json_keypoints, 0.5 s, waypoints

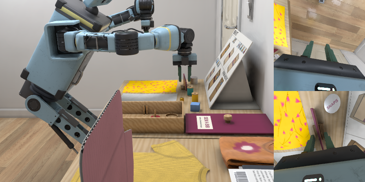R 621 -215 48, 0 0 -100, 100 3 0, 32. L 419 148 182, 0 0 -100, 0 100 0, 40. Base. Camera 561 -1753 467, -11 95 -29, 99 10 -5
{"right": {"points": [620.9, -215.2, 167.5, 594.8, -215.8, 47.6, 646.4, -214.5, 47.5]}, "left": {"points": [419.1, 148.3, 302.5, 419.4, 178.4, 182.5, 419.4, 118.4, 182.5]}, "base": [0.0, 0.0, 0.000]}

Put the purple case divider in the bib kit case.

{"right": {"points": [620.5, -215.1, 162.8, 610.3, -215.3, 42.8, 630.3, -214.8, 42.8]}, "left": {"points": [419.2, 148.4, 302.4, 419.4, 178.4, 182.5, 419.4, 118.4, 182.4]}, "base": [0.0, -0.2, 0.000]}
